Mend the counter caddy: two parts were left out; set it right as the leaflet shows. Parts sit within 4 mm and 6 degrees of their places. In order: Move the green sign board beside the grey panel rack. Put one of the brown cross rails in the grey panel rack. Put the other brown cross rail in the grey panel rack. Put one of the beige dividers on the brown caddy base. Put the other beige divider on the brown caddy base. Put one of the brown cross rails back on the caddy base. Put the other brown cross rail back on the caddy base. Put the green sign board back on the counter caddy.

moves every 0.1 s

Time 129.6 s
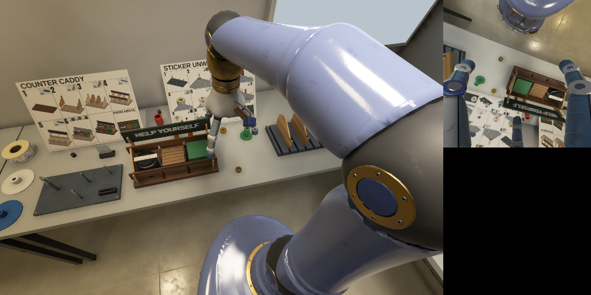C553 R502605340500600499400500494142t500418647i571541647m429541647e535530266

hold
B503498504
B512492513
B523486525
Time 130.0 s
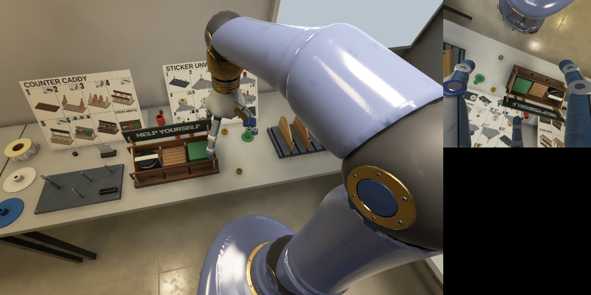C553 R502605340500600500400500494142t500418647i571541647m429541647e535530266

B531481533
B535479537
B534480536
B527483530
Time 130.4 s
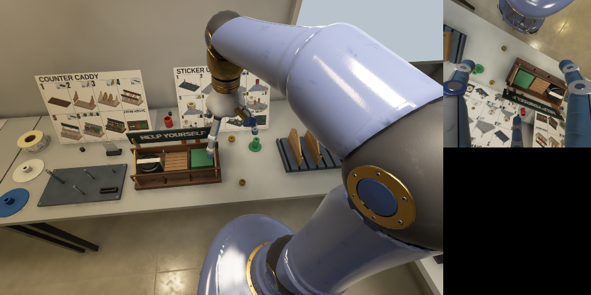C553 R502605340500600499400500494142t500418647i571541647m429541647e534530265

B517489520
hold
hold
hold
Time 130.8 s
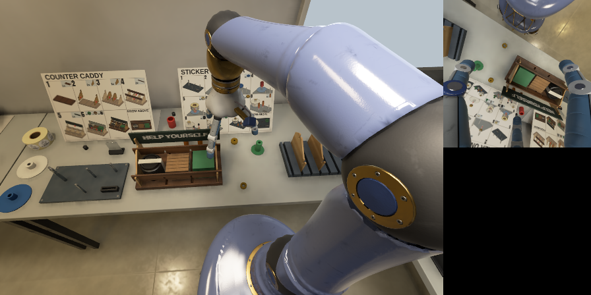C553 R502605340500600499400500494142t500418647i571541647m429541647e535530267

hold
hold
hold
R497498502500503500500t500504500i497498500m503498500
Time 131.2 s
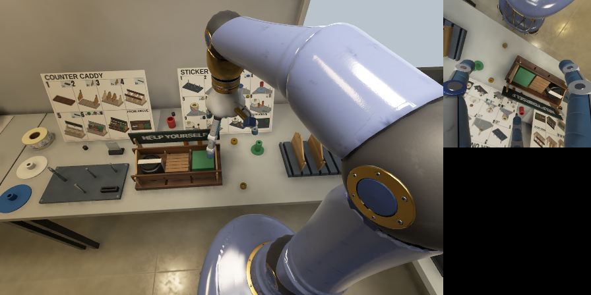C553 R502605340500600499400500495142t500418647i571541647m429541647e535530267

R493497505500507500500t500509500i492495500m508495500
R489499509500511500500t500512500i490494500m510494500
R486503511500513500500t500510500i491495500m509495500
R483505512500515500500t500507500i491495500m509495500
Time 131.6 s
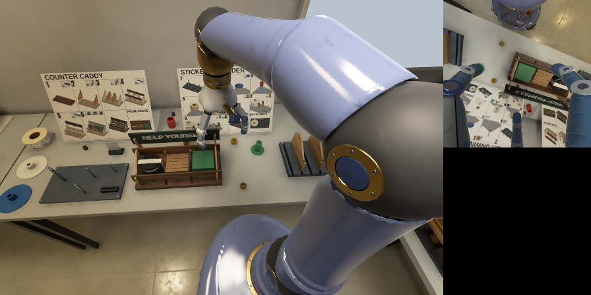C553 R498605343501600499400501510123t500431647i560534647m440535647e533530271

R482507513500517499500t500505500i491495500m509495500
R482508514500518499500t500505500i491495500m509495500
R482509514500518500500t500506500i491495500m509495500
R482509514501518500500t500507500i491495500m509495500
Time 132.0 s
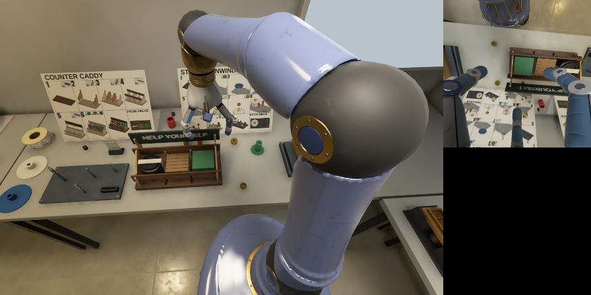C553 R489609350502600498408502539099t500439647i548528647m452528647e528532280

R482509514501517500500t500508500i491495500m509495500
R482510513500517500500t500508500i490494500m510494500
R482510513500518500500t500508500i490494500m510494500
R482510514500518500500t500508500i490494500m510494500
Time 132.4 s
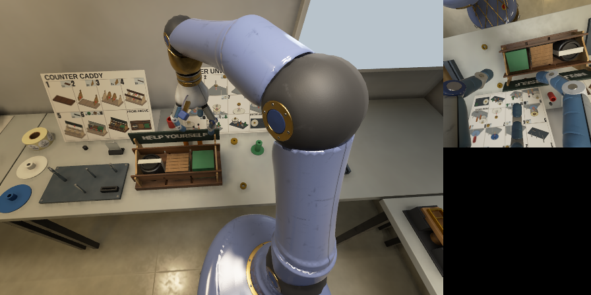C553 R481613356503600498422503563074t500449647i536521647m464521647e523535289

R482511514500517501500t500508500i489494500m511494500
R482511514500517501500t500511500i489494500m511494500
R483511513500518500500t500512499i489493499m512493499
R482512513500518500500t500513499i489494499m511494499
